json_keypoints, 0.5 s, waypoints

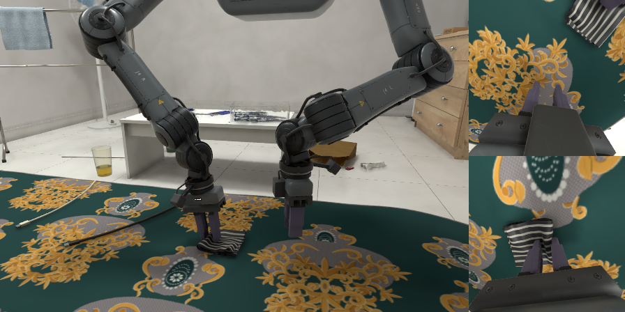R 311 -99 163, 1 17 -99, -3 -99 -17, 22. L 330 104 226, 0 0 -100, -94 -34 0, 30. Base. Camera 977 155 584, -92 -26 -29, -27 96 -1
{"right": {"points": [309.9, -118.7, 281.5, 311.6, -78.1, 166.7, 310.3, -119.1, 159.7]}, "left": {"points": [330.1, 104.1, 345.9, 306.7, 95.7, 225.9, 353.6, 112.7, 225.9]}, "base": [0.0, 0.0, 0.000]}

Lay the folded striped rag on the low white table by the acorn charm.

{"right": {"points": [308.2, -185.2, 263.8, 311.3, -87.8, 190.8, 310.4, -118.0, 162.3]}, "left": {"points": [329.5, 101.6, 345.8, 306.0, 92.9, 225.8, 352.9, 109.9, 225.8]}, "base": [0.0, -0.1, 0.000]}
